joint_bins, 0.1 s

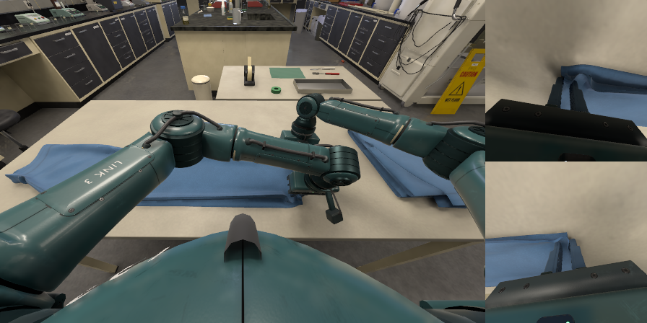R joints 78 36 -86 83 93 -89 -134, 484 -169 17, -19 10 -98, 0 -100 -10, 16. L joints 83 -18 -99 80 69 -90 99, 367 -167 18, 29 8 -95, 0 100 9, 15. Torso joints 324. Base. Head 0 48. Camera 107 0 451, 67 0 -74, 0 -100 0

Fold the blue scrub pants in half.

128 128 128 128 128 128 129 29 128 129 128 130 128 128 129 28 128 128 128 128 128 128
